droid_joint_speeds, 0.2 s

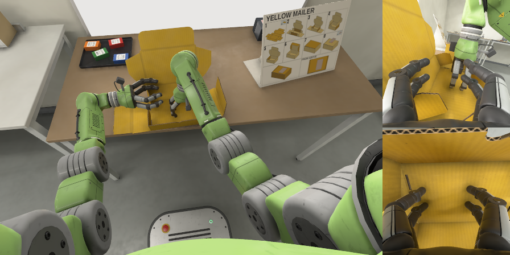R joints -17 15 41 52 52 -136 -23, 563 -48 758, 1 1 -100, -3 100 1, 79, tips 18 -47 146, 18 48 147, -18 48 147, -18 -48 146. L joints 13 16 40 25 124 -114 35, 604 62 847, 16 -99 -6, -98 -16 14, 66, tips 19 41 147, 18 -40 147, -18 -44 147, -18 40 146. Torso joints 592. Base. Camera 95 -8 1422, 49 -7 -87, -13 -99 0

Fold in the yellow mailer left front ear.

[0.00, 0.00, 0.00, 0.00, 0.00, 0.00, 0.00, 0.34, 0.000, 0.000, 0.000, 0.000, 0.000, 0.000, 0.000, 0.000, 0.000, 0.000, 0.000, 0.000, 0.04, 0.04, -0.07, -0.09, 0.29, -0.47, 0.04, 0.48, 0.000, 0.000, 0.000, 0.000, -0.007, 0.000, 0.000, 0.007, -0.001, 0.000, 0.007, 0.000, 0.000, 0.000, 0.000, 0.00]
